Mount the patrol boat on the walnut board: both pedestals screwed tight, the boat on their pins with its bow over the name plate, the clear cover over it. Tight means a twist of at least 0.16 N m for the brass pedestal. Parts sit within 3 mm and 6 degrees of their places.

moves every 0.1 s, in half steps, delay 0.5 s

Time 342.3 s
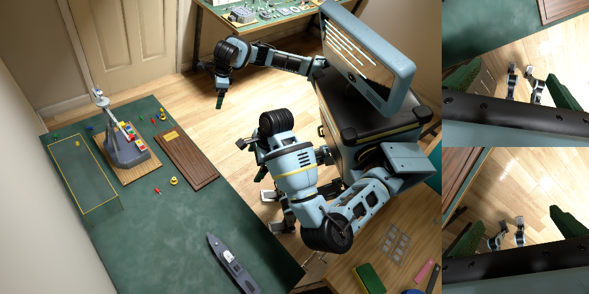C553 R527675443500600500491500600110e570652499 L558667357500600500491500600110e594642296

hold
B502498501
B506494505
B513489511
B519484516
B525479521
B530475525
B534472528
B537469531
B539467533
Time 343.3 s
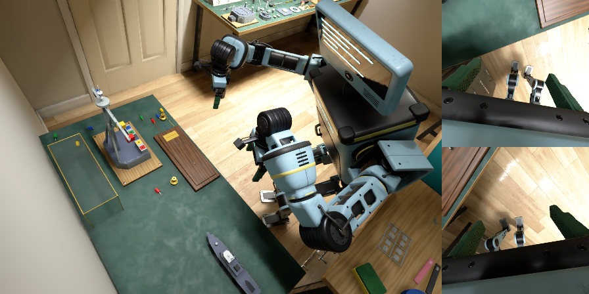C553 R524675443500600500489500599110e565652500 L557667357500600500489500599110e593642297

B541466534
B541466534
B540467534
B538468532
B535471530
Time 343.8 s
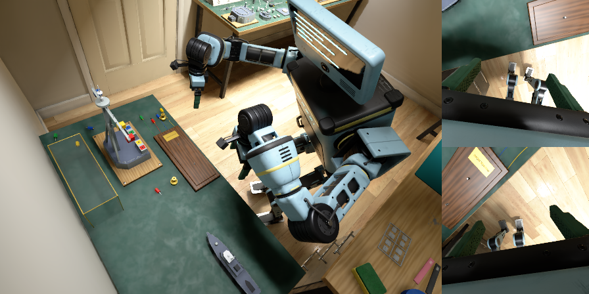C553 R503675440500600500479500598110e539652500 L544667358500600500479500598110e586642301

B532473527
B528477523
B523481519
B516486514
B510491508
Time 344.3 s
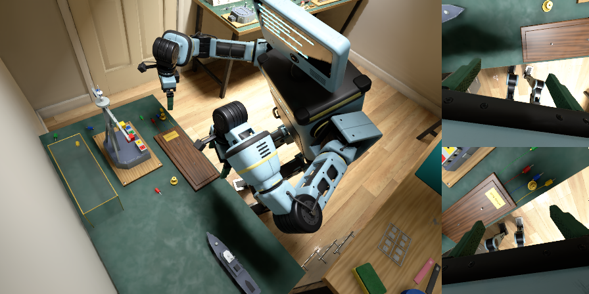C553 R476675433500600500467500594110e504652498 L527667357500600500467500594110e577642306

hold
hold
hold
hold
hold
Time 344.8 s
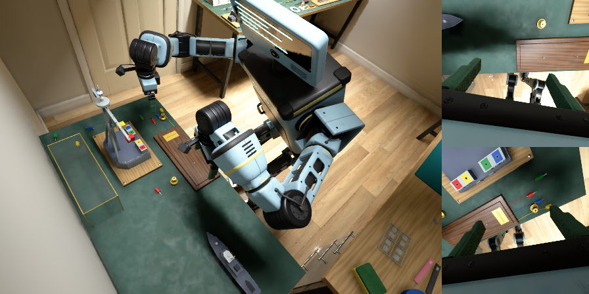C553 R458675426500600500459500591110e482652493 L516667355500600500459500591110e570642309

L491508502500500500492
L485516505500500500484e495494503
L478526508e493490505
L470532509500500500490e491488506
L463540511e486482512
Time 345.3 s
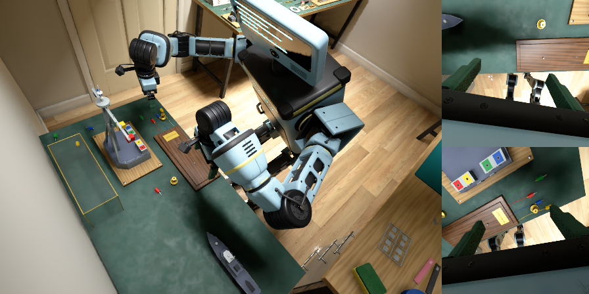C553 R458675426500600500459500591110e481652493 L516667355500600500459500591110e570642309

L459542513500502500492e483490513
L457544512
L459546513500500500492
L459544515
L459544513500500502492
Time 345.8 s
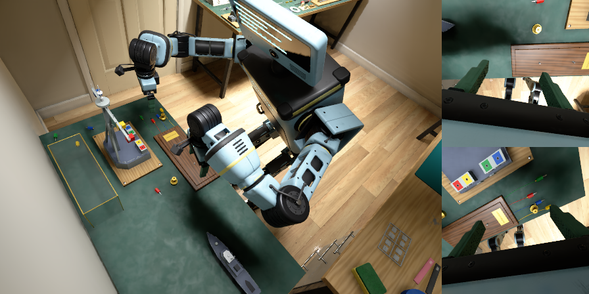C553 R458675426500600500459500591110e480652493 L510673357500600500459500591086e568640310

L459546513
L463546511500500500491
L472552509
L483554505
L493554503
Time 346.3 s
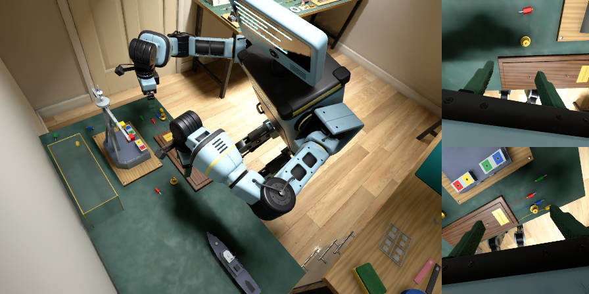C553 R458675426500600500459500591110e480652493 L499684360501600500459500591070e561642316

L500548500
L500538500
L500526500
L500514500
hold
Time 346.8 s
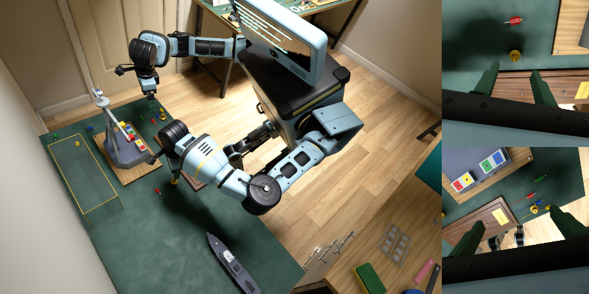C553 R458675426500600500459500591110e480652493 L491700363501600500459500591053e555649321

hold
hold
hold
L500506498
L502514498
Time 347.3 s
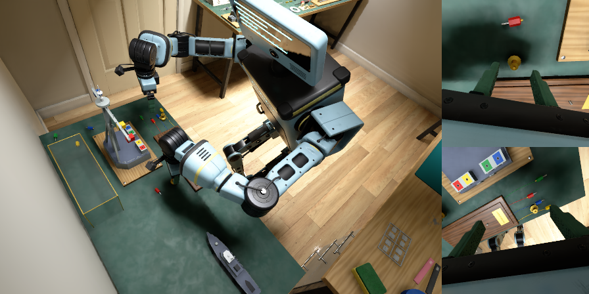C553 R458675426500600500459500591110e480652493 L491707363500600500459500591053e555653321

L502522500
L500528500
L500534498
L500534498
L500534498
L502532500
L500524500
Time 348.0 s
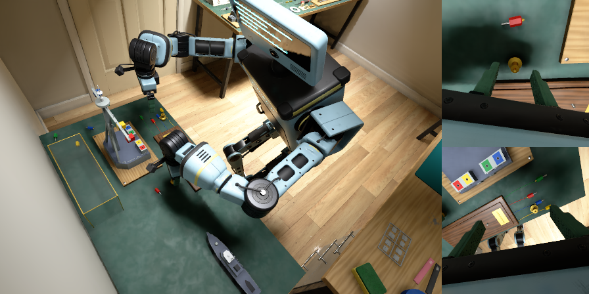C553 R458675426500600500459500591110e480652493 L491711363501600500459500591053e556654321

L500516500
hold
hold
hold
L500502500
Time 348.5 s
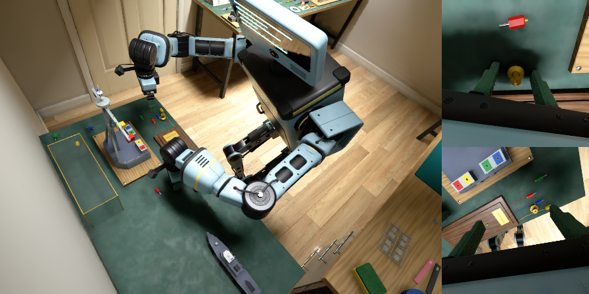C553 R458675426500600500459500591110e480652493 L491720362501600500459500591053e556659322

L500502500500500500460
L500502500500500500460
L500502500500500500460
L500502500500500500463
L500502500
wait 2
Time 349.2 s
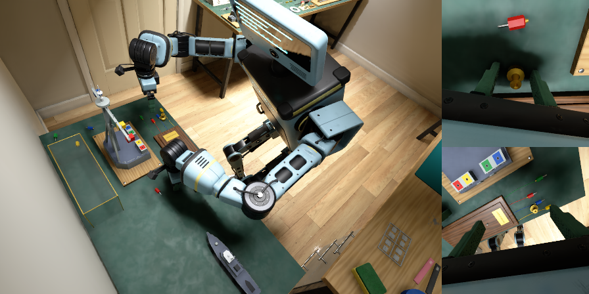C553 R458675426500600500459500591110e480652493 L491721362500600500459500591044e556660322

hold
L500494500500498500500
L500484500500494500500
L500470500500492500500
L500464502500488500500
L502460502500486500500
L504462503500484500500
L507472507500476500500
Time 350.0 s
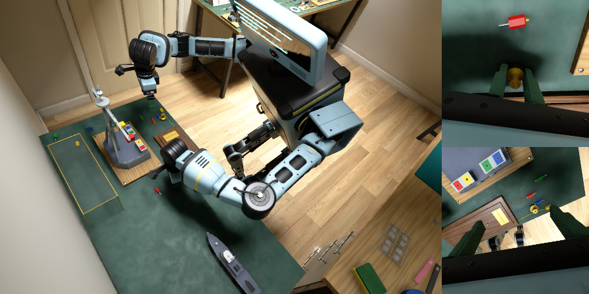C553 R458675426500600500459500591110e480652493 L491720362500600500458500591026e556660322

L510482512500470500500
L514488515500468500500
L515494515500466500500
L515498515500466500500
L513498517500468500500e500496500
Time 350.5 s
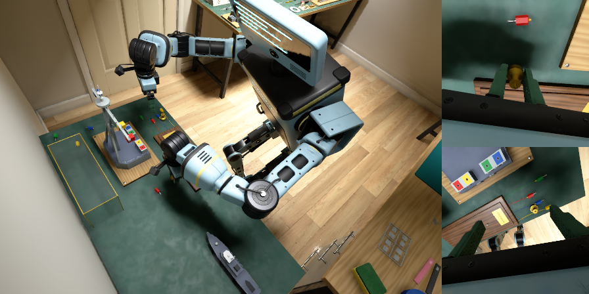C553 R458675426500600500459500591110e480652493 L492711363500600500446500584026e556656321

L515498517500468500500
L515498517500466498500
L515500515500466498500
L515498517500468500500
L515498517500468500500
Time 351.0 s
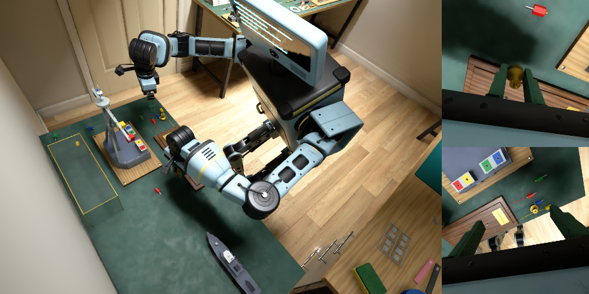C553 R458675426500600500459500591110e480652493 L496709367500600500422500563026e557655320

L515498515500466500500
L517498517500466500500
L515498517500468500500
L515498517500468500500
L515498517500466500500
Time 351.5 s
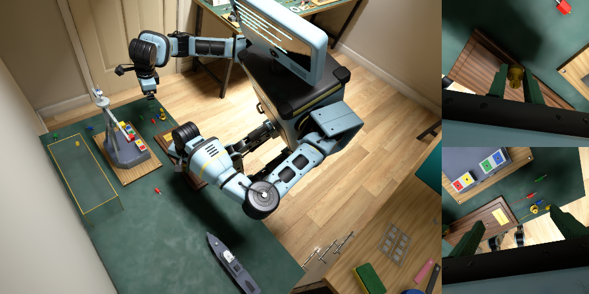C553 R458675426500600500459500591110e480652493 L500708372500600500406500535026e557656320

L515498517500466500500
L515500517500468500500
L515500517500468500500
L514498515500466500500
L514498515500468500500
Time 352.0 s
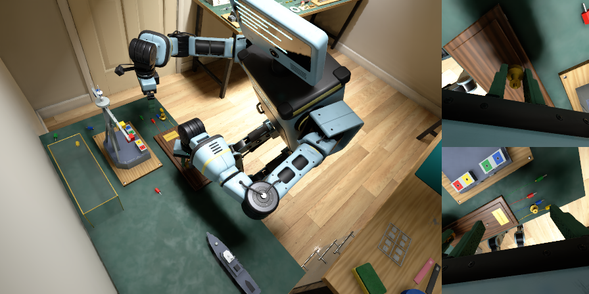C553 R458675426500600500459500591110e480652493 L504708376500600500400500504026e557657321

L512498512500474500500
L508498510500480500500
L507498507500486500500
L503500505500492500500
hold
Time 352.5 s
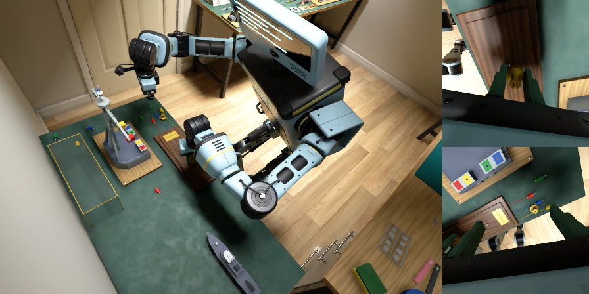C553 R458675426500600500459500591110e480652493 L508707381500600500403500475026e557658321

hold
hold
hold
L500500500
L500502500
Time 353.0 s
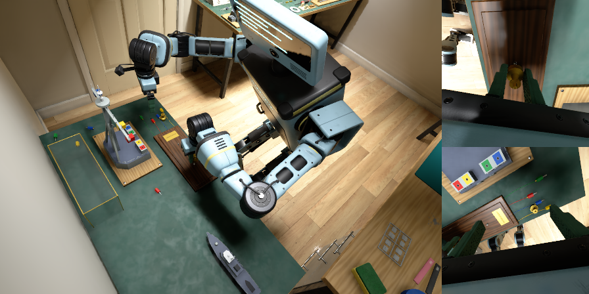C553 R458675426500600500459500591110e480652493 L510707383500600500409500458026e556659322

L502504500
L502504500
L500504500
L500504498
L500504498
L500504500
L502506500
L502506500
L500506500
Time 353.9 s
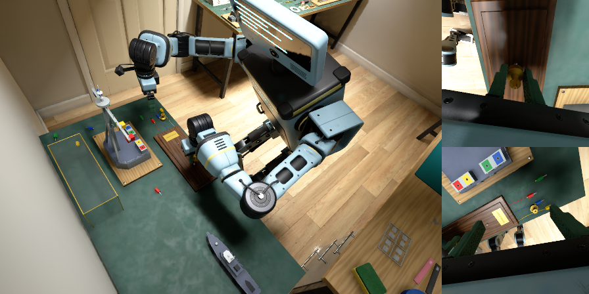C553 R458675426500600500459500591110e480652493 L510708383500600500409500458026e556660322

L500504500
L500504500
L500506498
L500506498
L500504500
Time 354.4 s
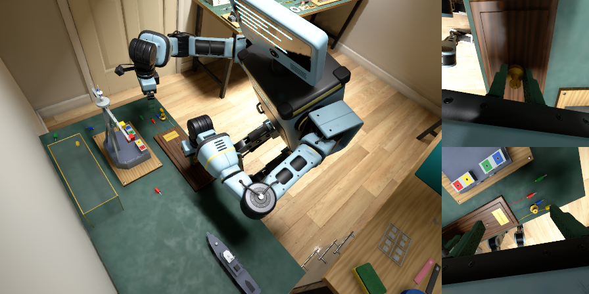C553 R458675426500600500459500591110e480652493 L510710383500600500409500458026e557661322

L500504500
L500504500
L500506500
L500506500
L500504500
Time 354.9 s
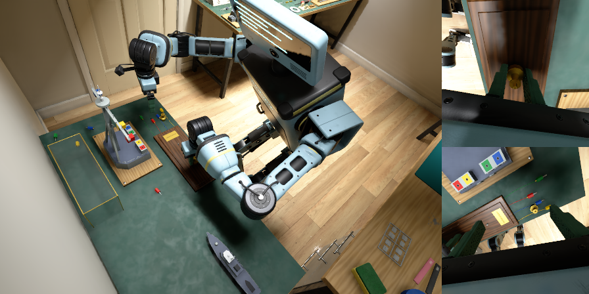C553 R458675426500600500459500591110e480652493 L510711383500600500409500458026e557661322

L500504500
L500504500
L500506500
L500506500
L500506500
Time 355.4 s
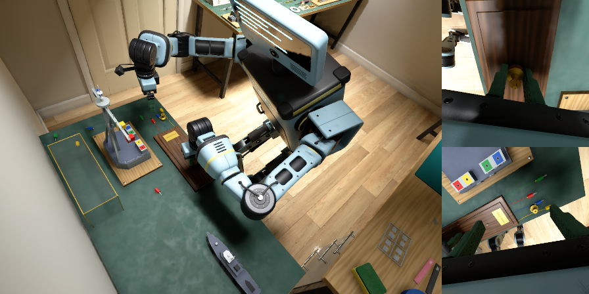C553 R458675426500600500459500591110e480652493 L510713383500600500409500458026e557662322

hold
L500502500
L500502500
hold
L500500500
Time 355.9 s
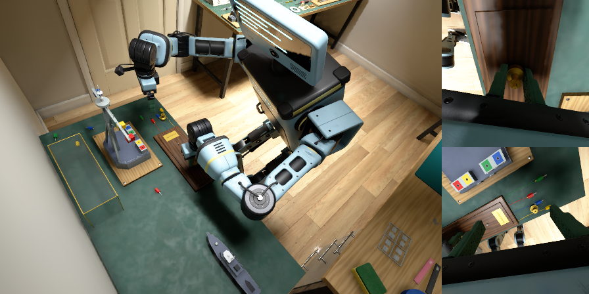C553 R458675426500600500459500591110e480652493 L510714383500600500409500458026e557663322

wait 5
L500500500500500500504
L502500500
hold
hold
hold
L500500500
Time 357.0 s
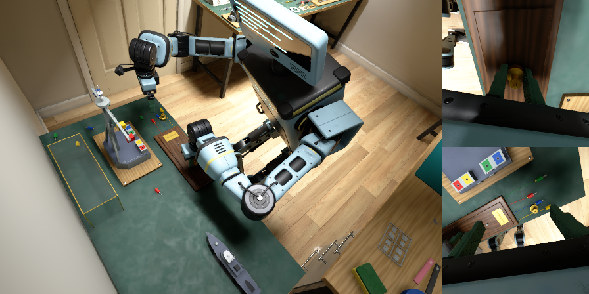C553 R458675426500600500459500591110e480652493 L510715383500600500409500458026e557663322

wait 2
L500500500500504500500
L500500500500516500500
L500500500500526500500
L500500500500530500500
L500500500500530500500
L500500500500530500500
L500500500500530500500
L502500500500530500500
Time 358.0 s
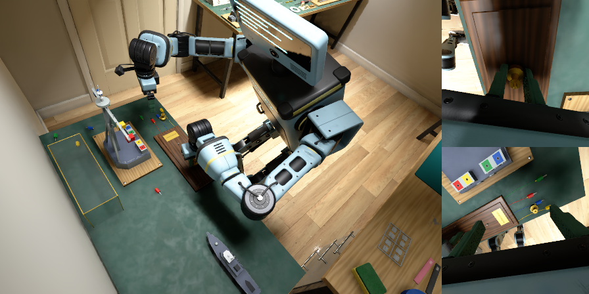C553 R458675426500600500459500591110e480652493 L510715383500600500407500463027e557663322

L502500500500530500500
L500500500500530500500
L500500500500530500500
L500500500500530500500
L500500500500530500500
